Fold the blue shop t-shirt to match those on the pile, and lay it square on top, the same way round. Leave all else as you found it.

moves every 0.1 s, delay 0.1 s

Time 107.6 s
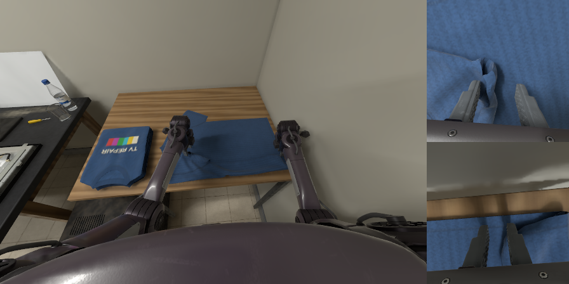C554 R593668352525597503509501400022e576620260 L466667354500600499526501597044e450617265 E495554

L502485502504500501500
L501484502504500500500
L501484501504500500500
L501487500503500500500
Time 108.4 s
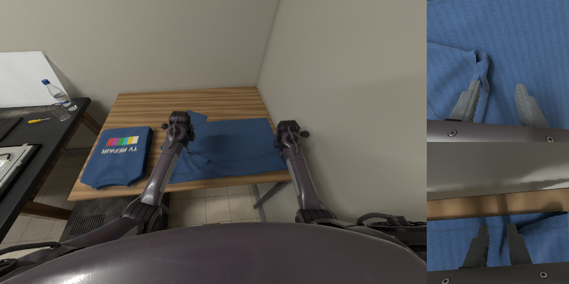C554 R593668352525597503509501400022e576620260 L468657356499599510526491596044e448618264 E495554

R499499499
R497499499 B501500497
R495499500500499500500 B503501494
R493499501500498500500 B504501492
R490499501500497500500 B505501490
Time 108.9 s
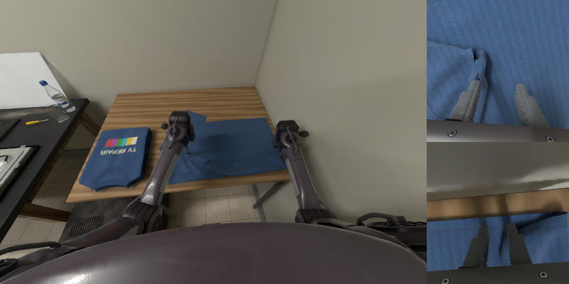C554 R592668353525597503510501400022e575621260 L468657357499599510526491596044e448618264 E495554

R488499501500497500500 B507501487
R487499500500497500500 B508501485
R486499501500497500500 B508501483
R485499501500497500500 B509502481
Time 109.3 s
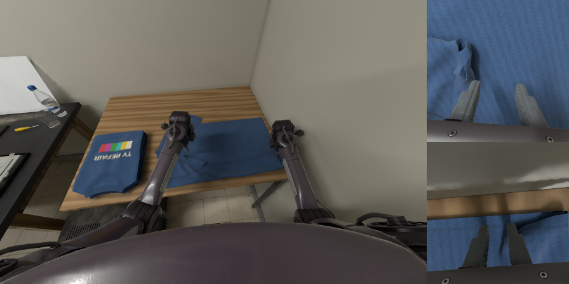C554 R587668353525597504514501401022e575621260 L468657356499600510526491596044e448618263 E495554

R484499501500496500500 B510502480
R482499500500495499500 B511502479
R481499500500495500500 B511502478
R482499500500496500500 B511502477
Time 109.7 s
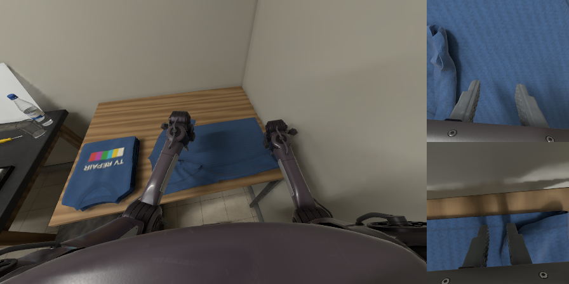C554 R581668354525597505520500402022e574621261 L468657356499599510526491596044e449618264 E495554

R482499500500496500500 B511502477
R482499499500496500500 B511502477
R482499499500496500500 B511502478
R482499499501496500500 B511502479
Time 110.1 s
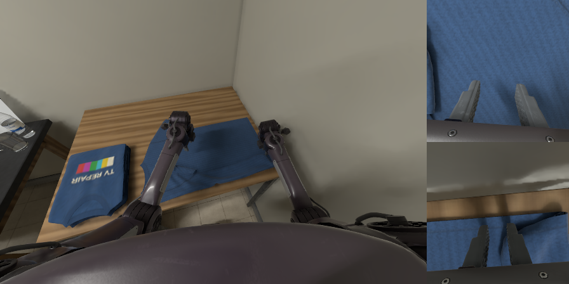C554 R572668354525597507527500404022e573621261 L468657356499600510526491596044e448618263 E495554

R483499499501496500500 B510502480
R485499498500496500500 B509501482
R487498498500497500500 B508501484
R489499498500497500500 B507501486
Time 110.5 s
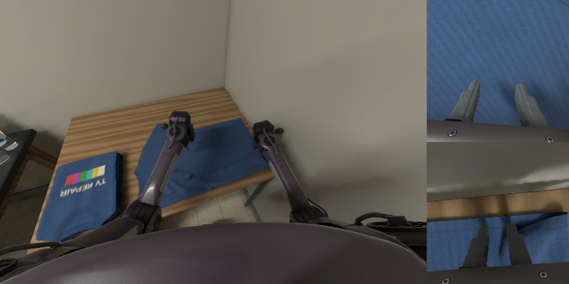C554 R565668354524597509533500406022e572621260 L468657356499600510526491596044e449618263 E495554

R490499498 B506501488
R491499498500498500500 B505501490
R494499499 B503501492
R497499499500499500500 B502501495
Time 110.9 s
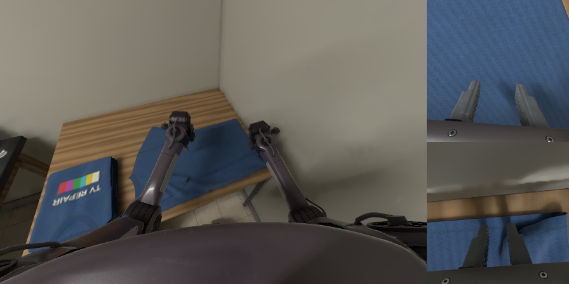C554 R561668354524597510536500407022e571621261 L468657356499600510526491596044e449618263 E495554

hold
hold
hold
L506499492500501500497
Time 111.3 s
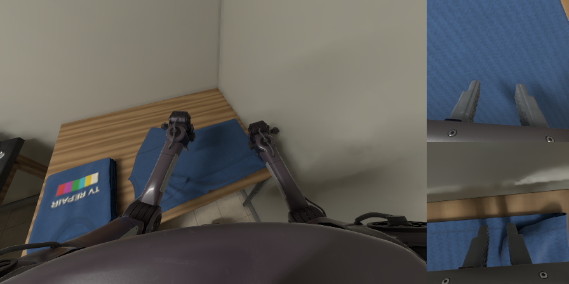C554 R561668354524597510536500407022e571621261 L468657356499600510526491596044e449618264 E495554

L512500485499503500497
L516500480499504501500
L519500477499504501500
L521502475499505500497
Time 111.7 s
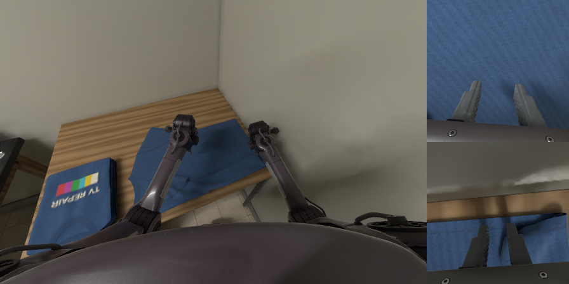C554 R561668354524597510536500407022e571621261 L474657350499600509530492595041e449619260 E495554

L522503474498505500500
L523504474498505501497
L523504474498506501500
L522505474498506500497
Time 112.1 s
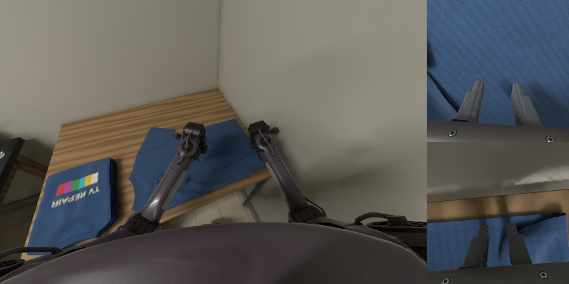C554 R561668354524597510536500407022e571621261 L484659339498600507538494592035e448622255 E495554

L522506475498506500500
L521509478498506500497
L519512480498507499500
L516514482497506499497
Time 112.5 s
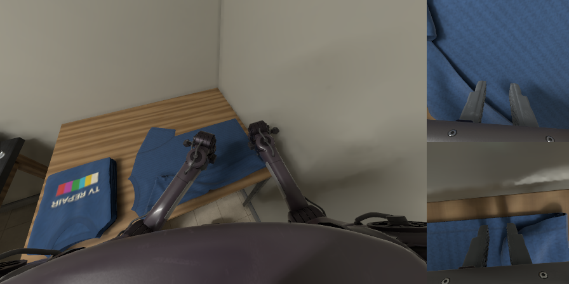C554 R561668354524597510536500407022e571621261 L493662329498600504547497588029e449623250 E495554

L514516484497505499500
L512515487498505499497
L509512489499504499500
L505507493499502499497
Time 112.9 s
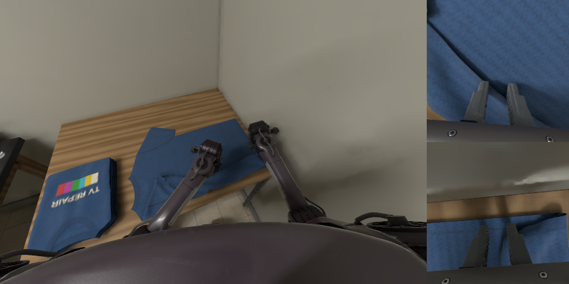C554 R561668354524597510536500407022e571621261 L500669323500600500554500584023e451624247 E495554

L501502498500501500500
L499500500500500500497
hold
L499499499500500500497
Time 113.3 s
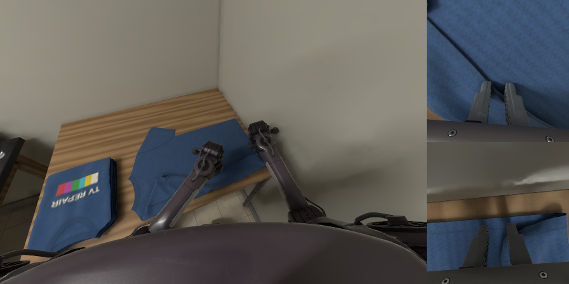C554 R561668354524597510536500407022e571621261 L500670322500600500555500584017e452624246 E495554

L499502499
L499505499
hold
R499499499
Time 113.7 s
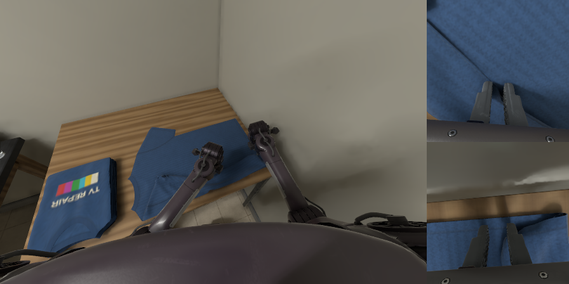C554 R561668354524597510536500407022e571621261 L500672322500600500555500584014e452624246 E495554

L500501499
L500502499500500500505
hold
L499502499
hold
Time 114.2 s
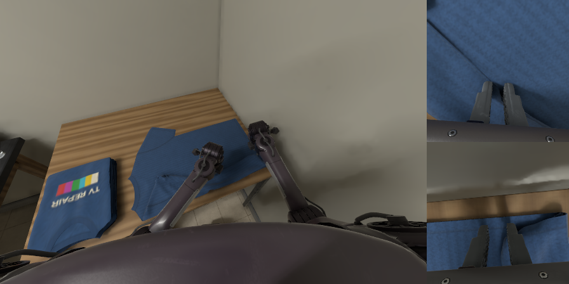C554 R561668354524597510536500407022e571621261 L501672322500600500555500584014e452624246 E495554

hold
L499503498500500500497
hold
hold
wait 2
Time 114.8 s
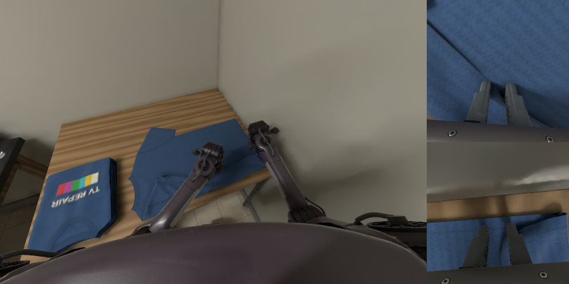C554 R561668354524597510536500407022e571621261 L501672322500600500555500584019e452624246 E495554

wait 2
R502499500501500499500
R504499501501500497500
R505499501501500496500
R506498502501499496500
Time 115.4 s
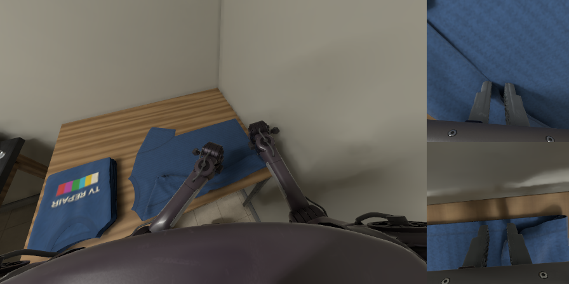C554 R562668354525596510536501407022e572621262 L501672322500600500555500584016e453624246 E495554

R507497502502499496500
R506497502502500496500
R505497502502500495500
R504497502502500495500
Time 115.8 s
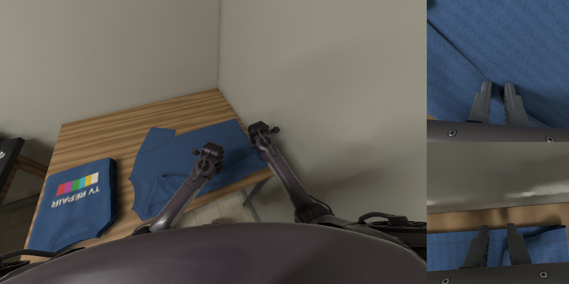C554 R565667356532594513537500407022e576620263 L501672322500600500555500584016e452624246 E495554

R504496501502500496500
R502495500502500497500
R501493500503500498500
R501491499503500499500
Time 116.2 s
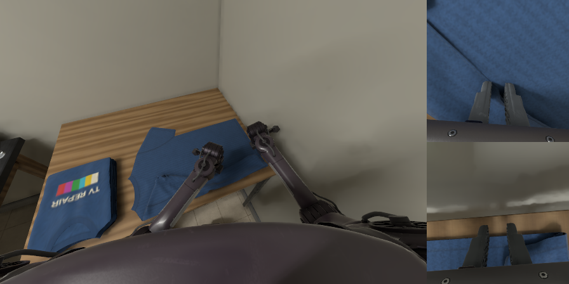C554 R567666356537592515537501407022e580618264 L501672322500600500555501584016e452624246 E495554

R501489498502500499500
R501489498502500499500
R500490499502500499500
R500492499502500500500
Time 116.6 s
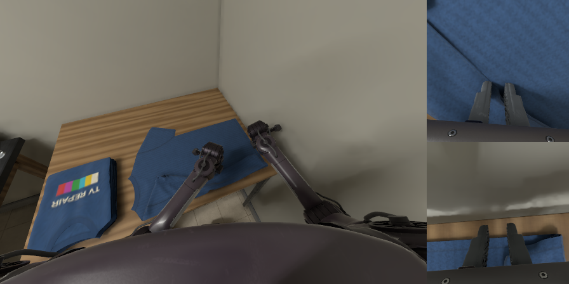C554 R567662356539590519537503407022e583617263 L501672322500600500555500584016e452624246 E495554

R500494499
hold
hold
hold
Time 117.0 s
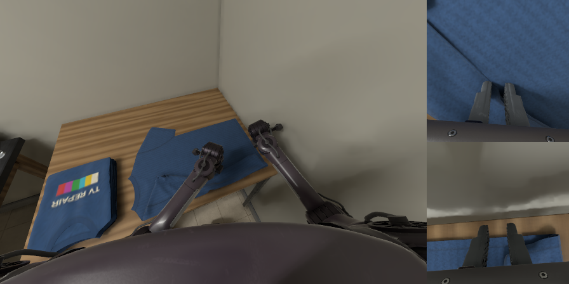C554 R568660356539590521537506407022e584617263 L501672322500600500555500584016e452624246 E495554

hold
hold
R499500500
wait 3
R495496500500500501509 L499500499501500500517
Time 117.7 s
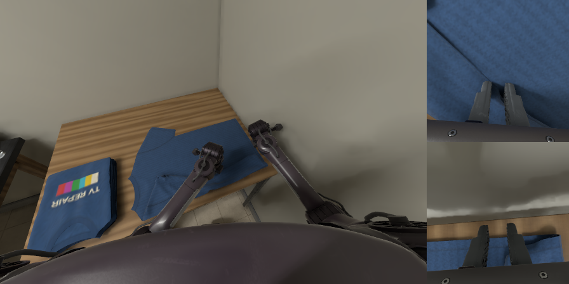C554 R567660356539590521537505407022e584617263 L501672322500600500555501584016e452624246 E495554

R490492500500499503500 L499497499
R486489500500499505500 L499494499
R484489500499499506500 L498490499500500499500
R484489502499500507500 L498488499
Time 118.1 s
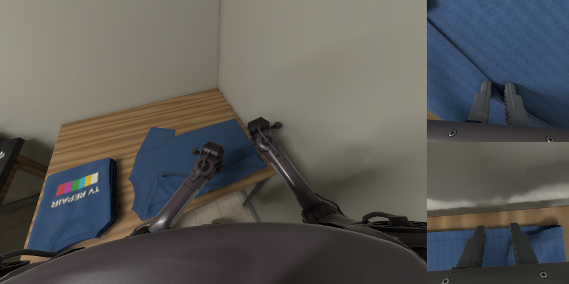C554 R563657357533592521537507408031e581618262 L500670322500600500555500584024e452624246 E495554

R484490503500500507500 L498487499
R484491504500500506500 L496486501502502501500
R484491506499500505500 L493485503504504502500
R485492508499500504500 L488484506504505502500
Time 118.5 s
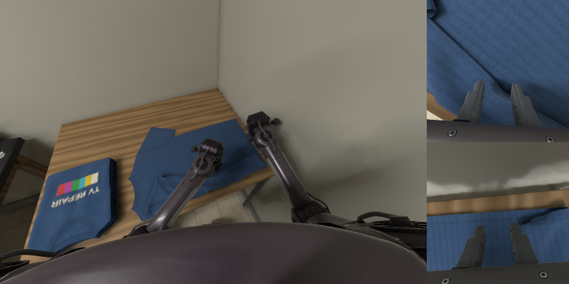C554 R556653359524595520537510408031e574620264 L499664323499600502556499583033e451624247 E495554

R486493508500500503500 L482484509505505502500
R486494508500501503500 L477484512505505502500
R487495508499501503500 L474485514505505502500
R489495509499501502500 L474486514505505502500
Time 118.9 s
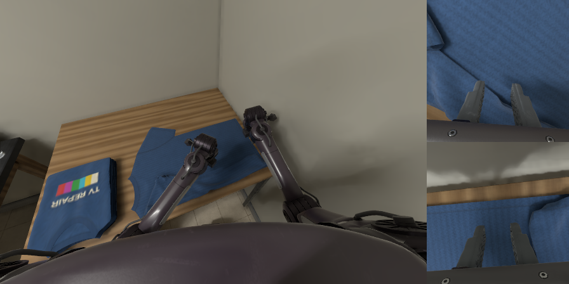C554 R550650363519596519535511407031e568619268 L491657327497599509563495578033e446624248 E495554

R491497509499501502500 L474487514504505502500
R492498508500500502500 L476488513503504502500
R494498506500500502500 L480490510503503502500
R497498503 L488494505
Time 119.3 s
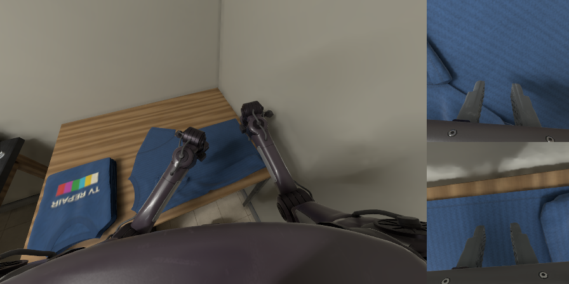C554 R547649367516597517535511407031e564618273 L481652334495599515568492573033e442623248 E495554

R499499500
hold
hold
hold
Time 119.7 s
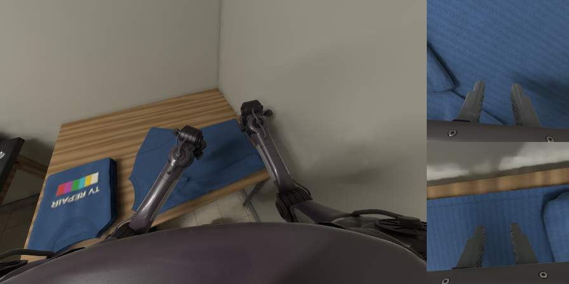C554 R546649367516597517534511407031e563618274 L479651335494598516569492572033e441623249 E495554

hold
R501500499 L500500500
hold
hold
hold
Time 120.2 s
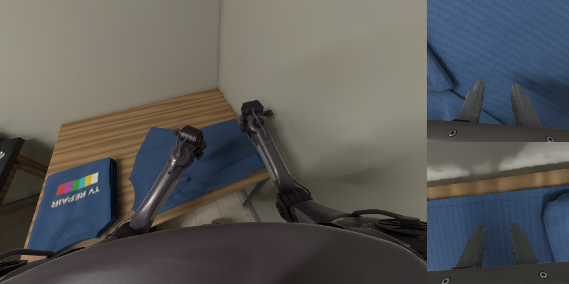C554 R547649367516597517534511407031e563618274 L479652335494598516569492572033e441623249 E495554

B503500501
B511502505
L500500500 B523503511
B533505516
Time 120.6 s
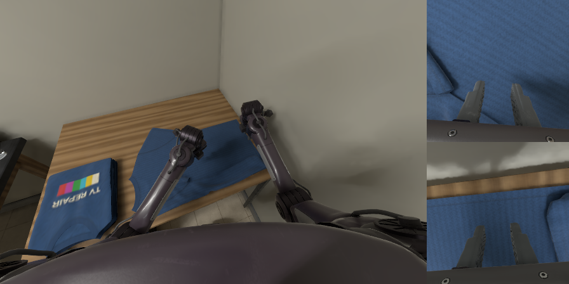C554 R546649368515597518534511407031e563618274 L479651336494598517569492572033e441623250 E495554

B539506519
B542506520
B540505519
B533505516
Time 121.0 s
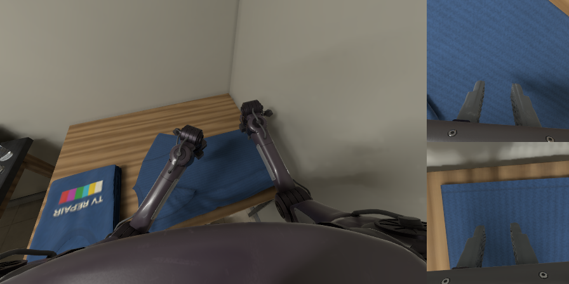C554 R547650368516597517534511407031e563617273 L479652335494599516569492572033e441623249 E495554

B524504512
B513502507
hold
hold
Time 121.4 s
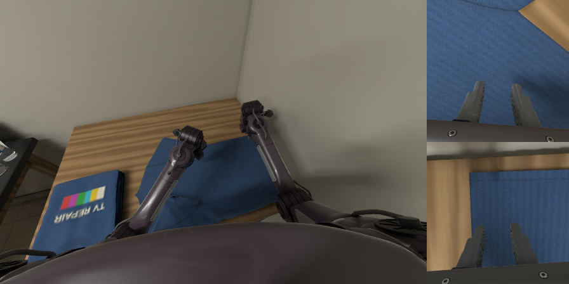C554 R547649366516597517534511407031e564618272 L479652334494599516569492572033e441623247 E495554

hold
hold
hold
hold
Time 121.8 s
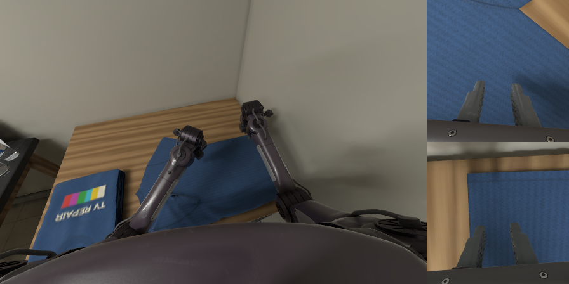C554 R547649368516597517534511407031e563618274 L479651335494598516569492572033e441623249 E495554

hold
hold
hold
hold
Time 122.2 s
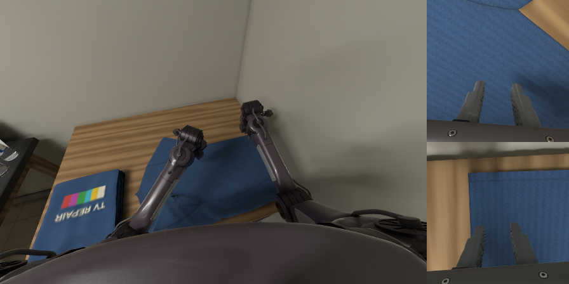C554 R547649367516597517534511407031e563618274 L479651335494598516569492572033e441623249 E495554

R500502499 L500502500
R499508499e499508502 L500508500e502509502
R499516499e499517502 L500516499e501518501
R500520499e499521502 L499521498e501522501
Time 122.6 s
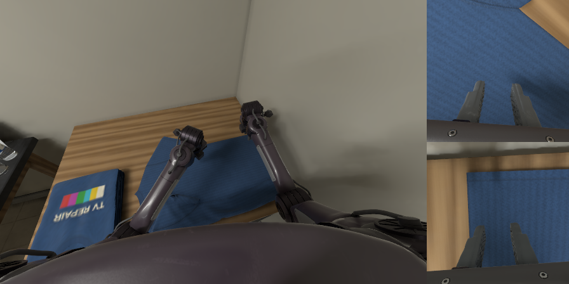C554 R547650367516597517534511407031e563616274 L479652335494598516569492572033e441622249 E495554

R500520500e499520502 L499520499e501521501
R500516499e499518502 L499516499e501518502
R499508499e499510502 L500508499e501510502
hold
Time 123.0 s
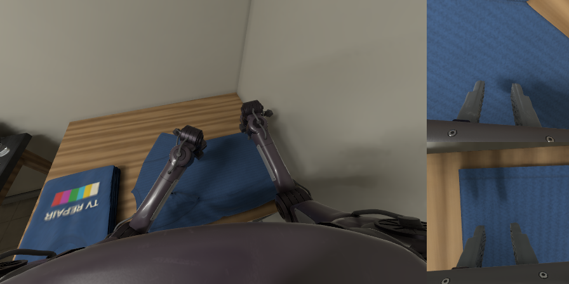C554 R547649367516597517534511407031e563617273 L479651335494598516569492572033e441623249 E495554

hold
hold
hold
R501499500 L489499506499502500500
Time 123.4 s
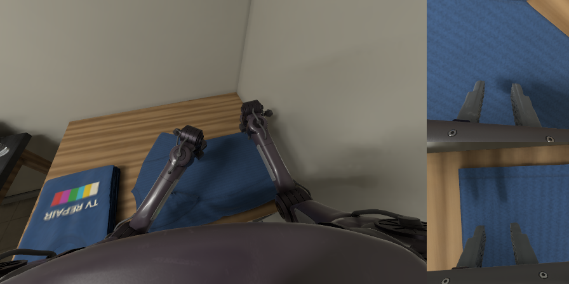C554 R547649368516597517534511407031e563618274 L479651335494598516569492572033e441623249 E495554

R503499502499501500500 L479497513499505500500
R503499503 L473497516499507500500
R503499504499501501500 L469497519498507500500
R504499505498501501500 L467496521498508500500
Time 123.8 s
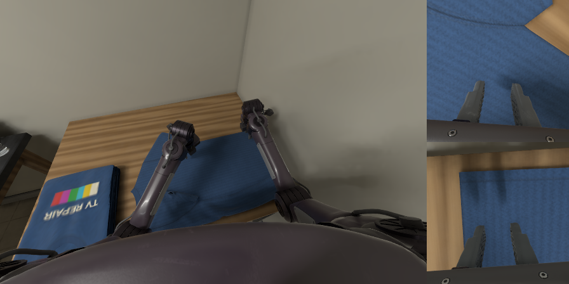C554 R548649369515598516533510406031e563617275 L470651341495599515574494567033e443623250 E495554

R504499505498501500500 L466496522498509500500
R504499506498502500500 L465497524498510501500
R504499507498502501500 L464498525498511501500
R504499508498501501500 L465498525498511501500
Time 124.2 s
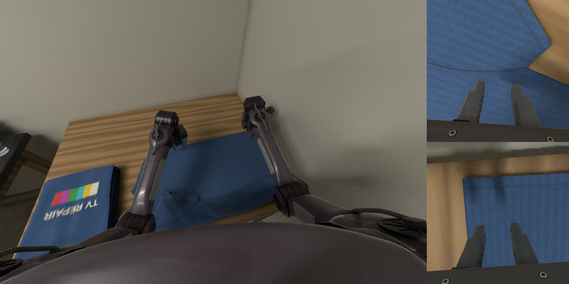C554 R550649372515598512531507405031e562615278 L454650351497599512583496556033e445621257 E495554

R504499508498501500500 L467498525497511500500
R504499508498502500500 L469498525497511500500
R504499509498502501500 L472499524498511501500
R504500509 L474501523498510501500
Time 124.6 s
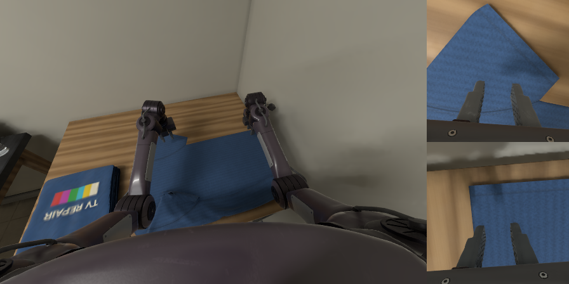C554 R552649376514599508529504404031e561612283 L441649363498600507591498540033e444615268 E495554

R503503508499501500500 L478502521498510500500
R503506508498500500500 L481505519498509500500
R503508509 L483508517498509500500
R502509508499500500500 L486509515498508499500
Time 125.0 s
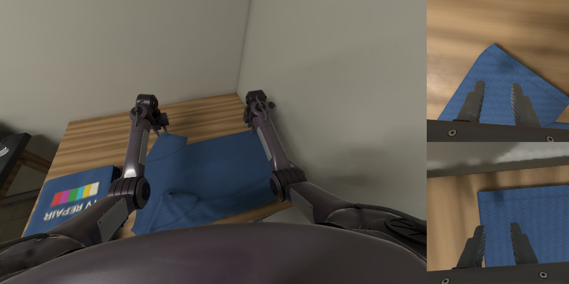C554 R553652380514599505528501404031e559609287 L431652372499600503596500526033e440607279 E495554

R501509507 L488509514498507499500
R501509506500500501500 L491509511499506500500
R501507505499500501500 L494507508499505500500
R501504502 L497503504
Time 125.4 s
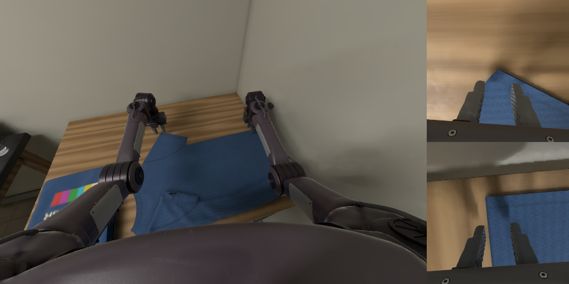C554 R554656384513599504528500404031e558606290 L427656378500600500599500516033e436598287 E495554

hold
hold
hold
hold
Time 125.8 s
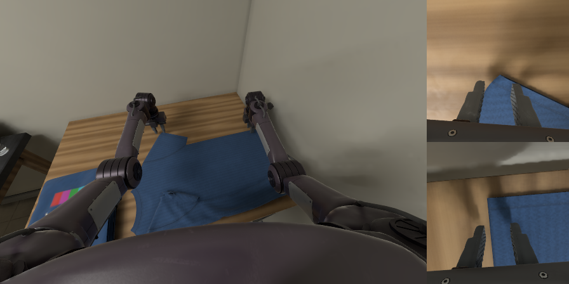C554 R554657384513599503528500404031e558605292 L426657379500600500599500515033e435596289 E495554

hold
L500499497
hold
hold
hold
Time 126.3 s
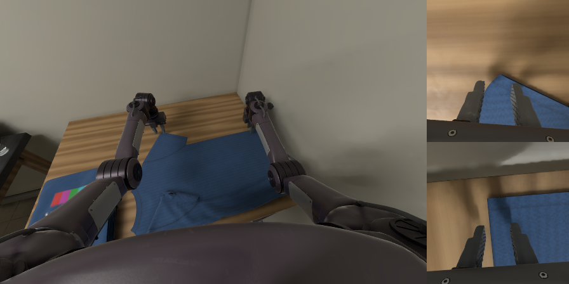C554 R554657384513599503528500404031e558605292 L426657379500600500599500515033e435596289 E495554

hold
R502500496 L504500496500496500500
R504501493 L507501494500490500500
R505502492501500500500 L508502493500486501500
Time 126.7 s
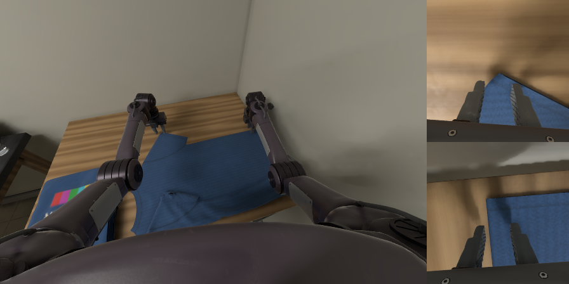C554 R555657383513599503528500404031e558605291 L427657378500600500598500519033e436597288 E495554

R504503493 L507502493500484501500
R503505494 L505503494500487500500
R502504496 L503504496500492500500
R501504498 L502505497
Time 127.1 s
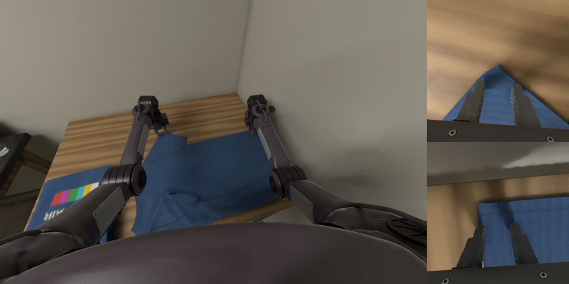C554 R556659381513599504528500404031e559608288 L429658377500600500593500537033e438600286 E495554

R500503499 L501504498
hold
L500499498501500500500
L500498498
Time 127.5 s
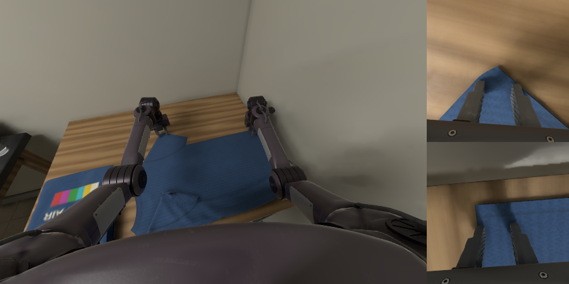C554 R556660381513599504528500404031e559608288 L430660376500600500592501540033e438600286 E495554

hold
hold
hold
R501500499 L500500499
R501502499 L500502498
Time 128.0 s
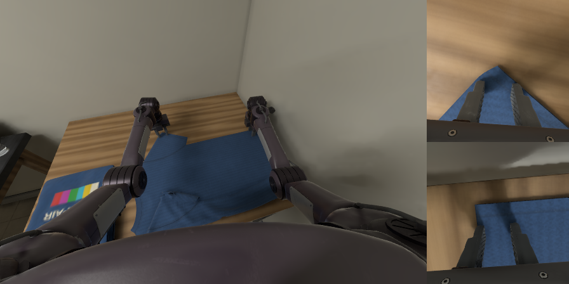C554 R556660381513599504528500404031e559608288 L430660376500600500592500540033e438601285 E495554

L500503498
R500500498 L500503498
R500501498 L500504498
R500502499 L500503498
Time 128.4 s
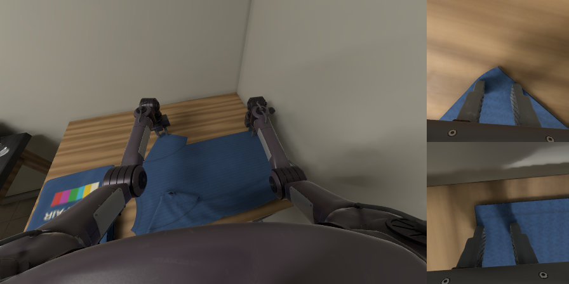C554 R556661381513599504528500404031e559608288 L430661377500600501592500540033e438601286 E495554

hold
R500503499
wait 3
R500502499 L500502498
hold
hold
R500502498500500499497 L500502498499500500497
